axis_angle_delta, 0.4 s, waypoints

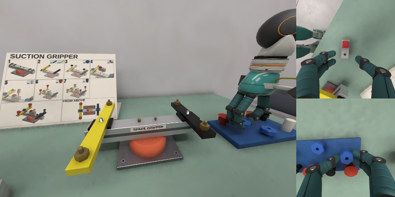R 309 -408 60, 1 0 -100, 25 97 0, 27, tips 0 -21 145, 12 23 146, -12 23 146. L 381 179 102, 0 0 -100, 95 32 0, 48, tips 0 33 146, 12 -32 147, -12 -32 147. Base. Head -24 20. Camera 193 -38 228, 86 -38 -34, -41 -91 0

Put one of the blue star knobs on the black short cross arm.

right position: 0.3 0.9 4.8; rotation: -0.01 0.02 1.00 27.1; gripper: 1.2; thumb: 0.0 1.7 -0.7; index: 0.0 -1.3 -0.4; middle: 0.0 -1.5 -0.5
left gripper: 4.8; thumb: 0.0 0.0 0.0; index: 0.0 0.0 0.0; middle: 0.0 0.0 0.0
base: 0.0 0.0 0.0
